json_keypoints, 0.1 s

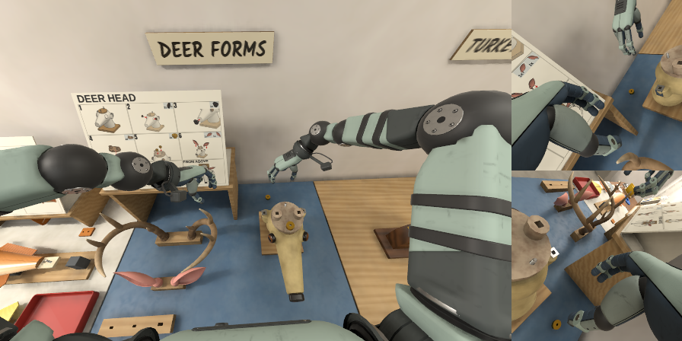R 509 -120 276, -1 0 -100, -8 100 0, 57, tips 13 5 104, 20 74 105, 5 74 105, -8 34 55. L 411 118 352, -11 -23 -97, -90 43 0, 41, tips 13 -13 105, 20 -66 105, 5 -66 105, -8 -34 55. Base. Head -3 48. Camera 133 -4 749, 66 -4 -75, -5 -100 0
{"right": {"points": [509.7, -119.6, 396.1, 511.9, -158.2, 276.2, 506.0, -81.8, 276.0], "thumb": [13.0, 4.5, 104.4], "index": [19.7, 73.8, 105.5], "middle": [4.9, 73.8, 105.3], "ring": [-8.2, 33.8, 55.1]}, "left": {"points": [423.7, 146.2, 468.5, 383.4, 131.0, 352.4, 438.3, 105.2, 352.6], "thumb": [12.6, -12.5, 104.8], "index": [19.6, -65.7, 105.4], "middle": [4.9, -65.8, 105.0], "ring": [-8.3, -34.2, 54.9]}, "base": [0.0, 0.0, 0.000], "head": [-0.054, 0.841]}

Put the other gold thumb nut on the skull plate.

{"right": {"points": [546.1, -112.8, 387.7, 548.2, -147.1, 267.8, 544.1, -79.3, 267.6], "thumb": [13.5, 15.0, 103.9], "index": [19.8, 69.6, 105.6], "middle": [4.9, 69.3, 104.8], "ring": [-8.2, 34.1, 54.6]}, "left": {"points": [424.5, 146.1, 468.2, 383.9, 130.9, 352.2, 438.8, 105.1, 352.3], "thumb": [12.1, -12.4, 104.9], "index": [19.4, -66.2, 104.9], "middle": [4.9, -65.6, 105.0], "ring": [-8.4, -34.2, 55.0]}, "base": [0.1, 0.0, 0.000]}
